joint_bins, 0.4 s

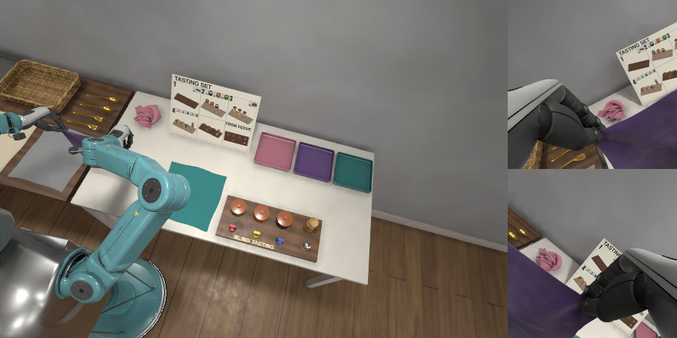R joints 138 34 -121 121 70 -62 98, 492 -116 1163, 14 8 -99, 99 -4 14, 0, tips 15 42 124, 21 49 125, 3 44 124. L joints 113 51 -97 122 64 -59 85, 501 118 1161, 12 -35 -93, -99 4 -14, 0, tips 12 -45 124, 21 -49 125, 3 -49 125. Torso joints 355. Base. Camera 36 -581 2051, 46 0 -89, 18 -98 10

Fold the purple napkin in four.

126 128 127 129 125 128 130 0 128 128 128 128 128 128 128 128 128 126 128 127 129 125 129 129 0 128 128 128 128 128 128 128 128 128 128 128 128 128
